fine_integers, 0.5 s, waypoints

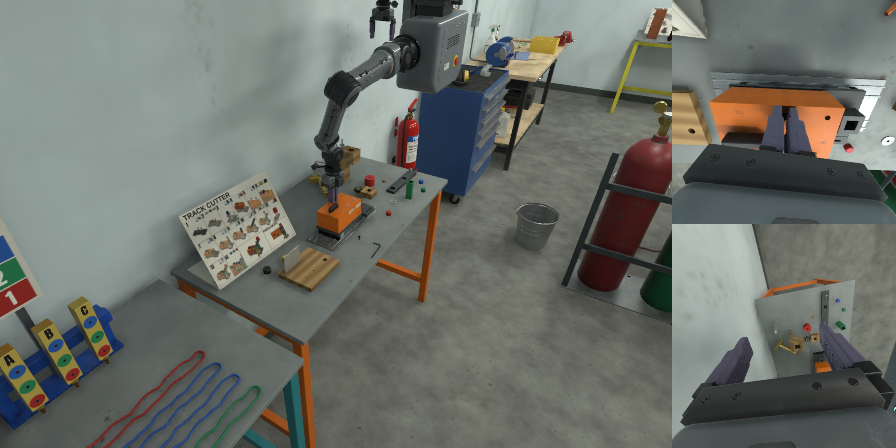R 340 -218 643, 0 0 -100, -100 0 0, 94. L 181 464 133, 0 1 -100, -14 -99 -1, 9. Base. Camera -689 1750 1079, 46 -68 -57, -84 -55 -1
34037,-21822,64298,-22182,22220,-29,9400,18102,46384,13287,-31228,2217,-17,900,0,0,0

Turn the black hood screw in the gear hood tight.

34017,-21853,64277,-22184,22222,-31,9400,18028,46256,13334,-31296,195,-75,2400,-3,3,1
